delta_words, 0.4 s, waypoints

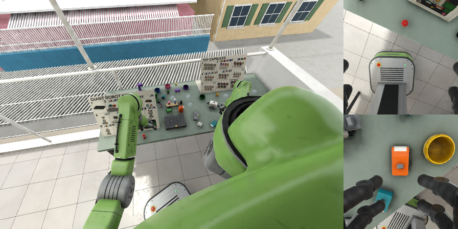R 402 746 533, 0 100 0, 86 0 -51, 43, tips 18 -30 147, 18 29 146, -18 29 146, -18 -29 146. L -166 635 320, 0 100 0, 84 0 55, 126, tips 18 74 147, 18 -74 147, -18 -74 147, -18 74 147. Base. Camera 847, 0 82 57, 100 0 0

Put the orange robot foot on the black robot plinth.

R left 1 down 80 away 1 cw 2 open 1t500500500i500500500m500500500r500500500 L right 0 tipaway 0
